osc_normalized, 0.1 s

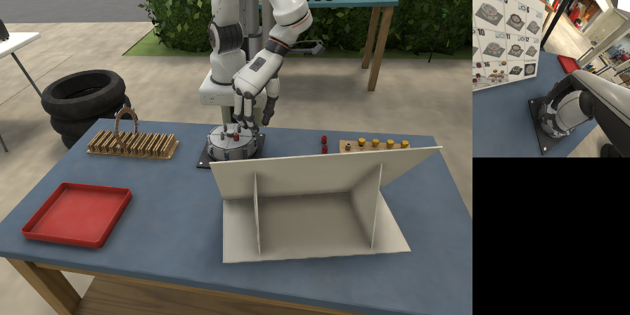R 550 200 131, 0 1 -100, 71 -71 -1, 22, tips 22 45 177, 34 88 178, 9 88 178, -14 58 93, -31 55 85. Base. Camera 1304 316 636, -75 -19 -64, -19 98 -7

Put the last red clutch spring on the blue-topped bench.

[-0.003, -0.115, -0.001, 0.000, 0.000, 0.000, 0.68, 0.000, 0.000, 0.000, 0.000, 0.000, 0.000, 0.000, 0.000, 0.000, 0.000, 0.000, 0.000, 0.000, 0.000, 0.000, 0.000, 0.000, 0.000]
